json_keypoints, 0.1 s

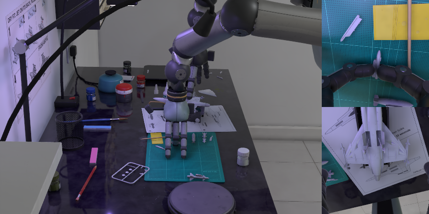R 496 -136 869, 2 1 -100, -27 -96 -2, 126, tips 0 -76 145, 23 100 132, 0 74 146, -23 100 131. L 562 54 754, 0 7 -100, -1 -100 -7, 2, tips 0 11 129, 23 -91 137, 0 -9 131, -23 -91 138. Base. Camera 609 1398 1476, 0 -91 -41, -100 -1 1
{"right": {"points": [492.8, -137.2, 988.6, 515.2, -65.3, 869.9, 476.3, -206.1, 867.3], "thumb": [0.0, -75.7, 144.6], "index": [23.0, 99.7, 131.5], "middle": [0.0, 74.2, 146.4], "ring": [-23.0, 100.0, 131.2]}, "left": {"points": [561.1, 44.7, 873.3, 561.6, 42.6, 752.9, 561.8, 64.5, 754.5], "thumb": [0.0, 11.1, 128.6], "index": [23.0, -91.3, 137.4], "middle": [0.0, -8.5, 131.2], "ring": [-23.0, -91.2, 137.8]}, "base": [0.0, 0.0, 0.000]}

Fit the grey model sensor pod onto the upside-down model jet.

{"right": {"points": [493.3, -137.0, 989.1, 516.2, -65.2, 870.5, 476.1, -205.7, 867.8], "thumb": [0.0, -74.6, 144.6], "index": [23.0, 102.2, 129.0], "middle": [0.0, 73.2, 146.5], "ring": [-23.0, 102.2, 129.2]}, "left": {"points": [561.4, 45.0, 872.3, 561.9, 43.5, 751.9, 562.0, 64.0, 753.4], "thumb": [0.0, 10.0, 127.6], "index": [23.0, -91.1, 137.6], "middle": [0.0, -3.9, 128.6], "ring": [-23.0, -90.8, 138.0]}, "base": [0.0, 0.2, 0.000]}
